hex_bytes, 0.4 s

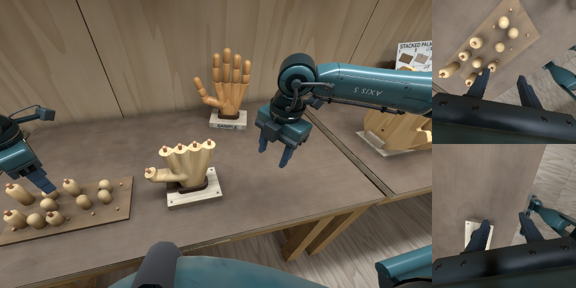R 145 355 334, 0 100 0, 63 0 -78, 56. L -397 363 262, 0 100 0, 76 0 -65, 53. Base. Camera 556, 0 69 73, 100 0 0

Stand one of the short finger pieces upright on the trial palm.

8008008008008008007E37AF7CA8907FD7F9453964800800800
